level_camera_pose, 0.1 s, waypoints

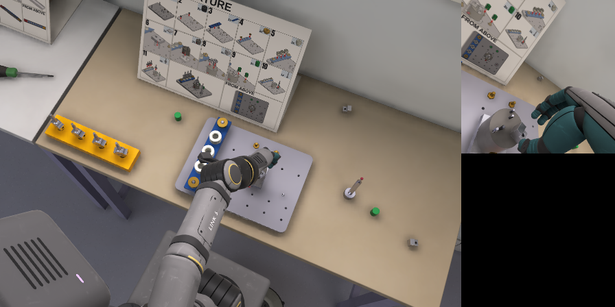R 76 1010 371, 8 100 4, 77 -9 63, 32, tips 13 17 104, 18 62 105, 3 62 105. Base. Camera 1126, 1 93 38, 100 -1 0
R519752343508600504577491563032t500500500i500500500m500500500 B500500500

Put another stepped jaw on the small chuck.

R526747338506600503571494570033
